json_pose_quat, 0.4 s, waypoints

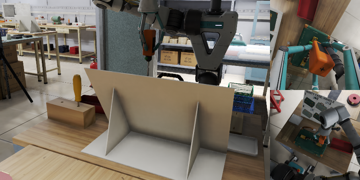R 410 -192 1051, -6 0 -100, -100 3 6, 35, tips 0 -15 197, 25 14 199, -23 14 199. Camera 1371 243 1222, -84 -43 -32, -46 89 1
{"arm": {"position": [0.410, -0.192, 1.051], "rotation": [0.024, 0.697, -0.716, -0.022], "gripper": 0.035, "thumb": [0.000, -0.015, 0.197], "index": [0.025, 0.014, 0.199], "middle": [-0.023, 0.014, 0.199]}}

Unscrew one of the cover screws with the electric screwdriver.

{"arm": {"position": [0.411, -0.192, 1.056], "rotation": [0.025, 0.697, -0.716, -0.022], "gripper": 0.020, "thumb": [0.000, 0.009, 0.187], "index": [-0.012, -0.008, 0.183], "middle": [0.014, -0.007, 0.183]}}
